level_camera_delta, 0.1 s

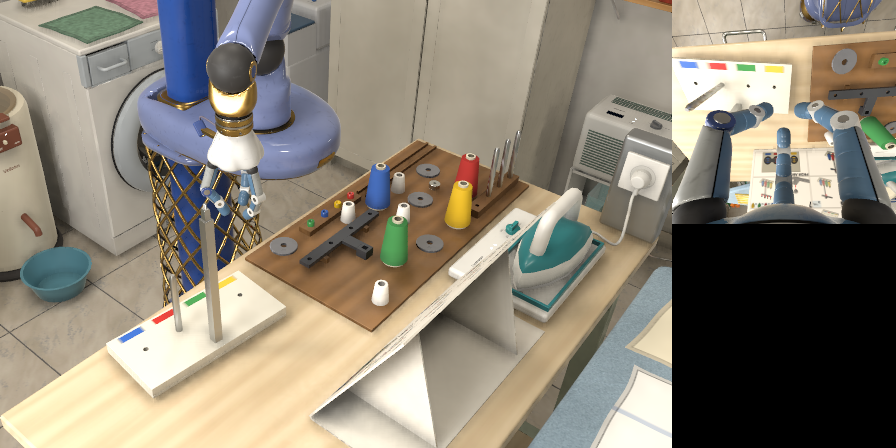R -140 719 1021, 0 100 -1, 95 0 30, 29, tips 0 -23 147, 19 11 146, -20 11 146. Base. Camera 916, 2 59 80, 100 -4 0

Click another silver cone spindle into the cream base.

R549501527501498500499t500500500i501500500m500500500 B500500500
